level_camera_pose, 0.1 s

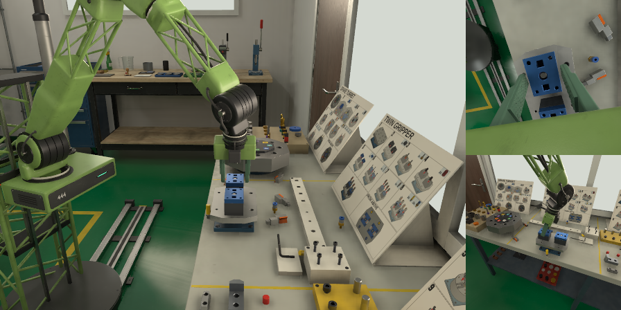R 7 429 942, 1 96 27, 100 0 -2, 58. Camera 535, 0 35 94, 100 0 0
R502607486501596527600500498058

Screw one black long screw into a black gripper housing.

R502605486
